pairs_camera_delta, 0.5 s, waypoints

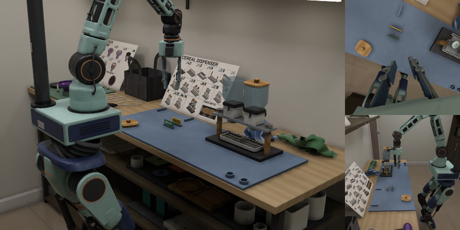R -4 -130 1850, 0 95 30, 98 6 -20, 38. Base. Camera 669, 1 -95 -30

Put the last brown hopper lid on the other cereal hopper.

position x=-152 y=+60 z=+101 rotation rx=+0.4 ry=-26.9 rz=-8.5 | base forward=+0 left=+0 turn_left=+0.0
